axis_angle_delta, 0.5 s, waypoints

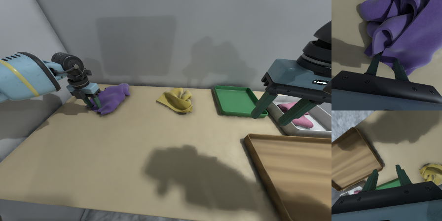R 417 -244 201, 0 1 -100, 32 95 1, 49. L 627 371 24, 1 1 -100, -11 -99 -1, 38. Base. Head 2 46. Camera 233 2 402, 70 2 -72, 3 -100 0

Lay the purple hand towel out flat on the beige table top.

right position: -0.1 -0.1 0.0
left position: 0.0 -0.1 -1.1; rotation: -0.03 0.00 -1.00 1.8
base: 0.0 0.0 0.0
